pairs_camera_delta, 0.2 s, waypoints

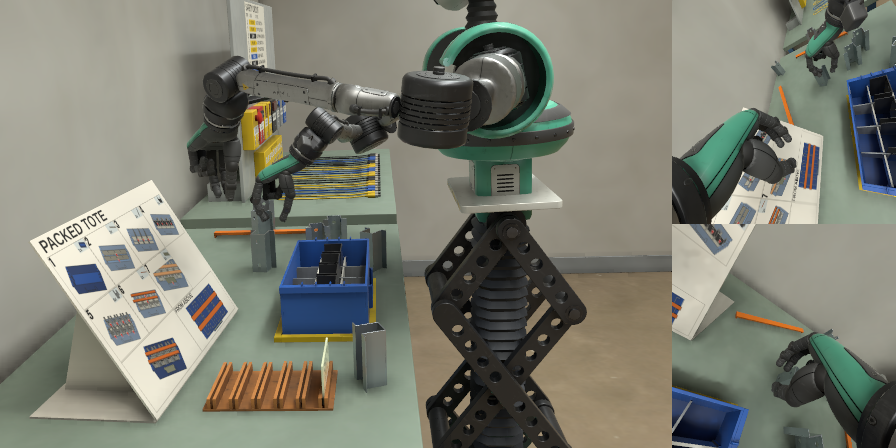R -133 -19 1510, -2 97 26, -98 -7 18, 24, tips 15 27 124, 24 66 126, 6 66 125, -10 40 66, -21 39 59. L -191 -57 1221, 4 97 26, 46 21 -86, 24, tips 15 -27 124, 24 -67 125, 6 -66 125, -10 -40 66, -22 -39 59. Base. Camera 507, -4 -97 -25

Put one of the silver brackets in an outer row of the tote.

R: position x=-30 y=-10 z=+46 rotation rx=+0.0 ry=+1.1 rz=-1.5 grip=+1 thumb thumb_x=+0 thumb_y=+0 thumb_z=+0 index index_x=+0 index_y=+0 index_z=+0 middle middle_x=+0 middle_y=+0 middle_z=+0 ring ring_x=+0 ring_y=+0 ring_z=-1 little little_x=+0 little_y=+0 little_z=+0 | L: position x=+0 y=+0 z=+0 thumb thumb_x=+0 thumb_y=+0 thumb_z=+0 index index_x=+0 index_y=+0 index_z=+0 middle middle_x=+0 middle_y=+0 middle_z=+0 ring ring_x=+0 ring_y=+0 ring_z=-1 little little_x=+1 little_y=+1 little_z=+0 | base forward=+0 left=+0 turn_left=+0.0
